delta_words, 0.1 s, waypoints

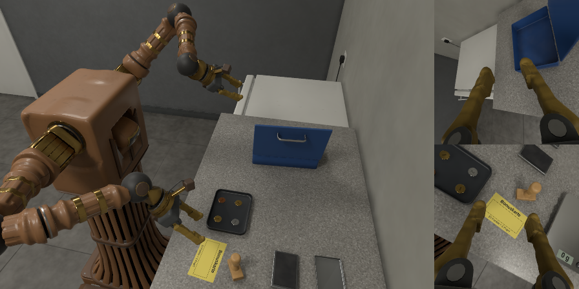R -63 687 499, 64 77 2, 9 -6 -99, 64. L 64 527 957, 78 58 24, 0 38 -92, 43. Camera 814, -1 63 78, 100 1 0

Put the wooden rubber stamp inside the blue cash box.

R right 44 down 15 near 23 cw 17 tipright 6 close 6 L right 12 down 10 away 113 tipnear 12 ccw 4 tipleft 1 open 3
